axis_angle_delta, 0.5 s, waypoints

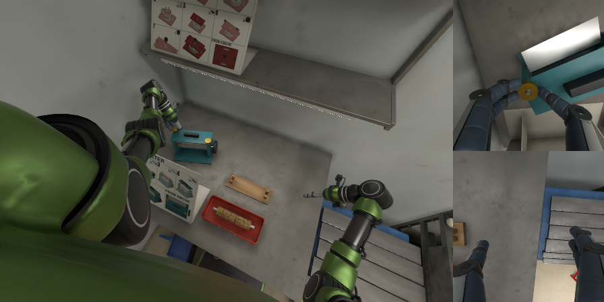R 518 -239 1003, 17 0 -98, 17 -98 3, 126, tips 0 -75 146, 12 74 147, -12 74 147. L 557 563 1020, 0 0 -100, -18 -98 0, 25, tips 0 22 145, 12 -19 147, -12 -21 146. Base. Head 26 57. Camera 98 32 1808, 48 23 -84, 44 -90 0

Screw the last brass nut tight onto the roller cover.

right position: -0.1 0.0 0.0
left position: -0.1 0.1 -0.1; rotation: -0.16 0.83 0.54 0.1; gripper: 4.2; thumb: 0.0 0.8 0.0; index: 0.0 -1.1 0.0; middle: 0.0 -0.8 0.0
base: 0.0 0.0 0.0
head: -0.2 0.0
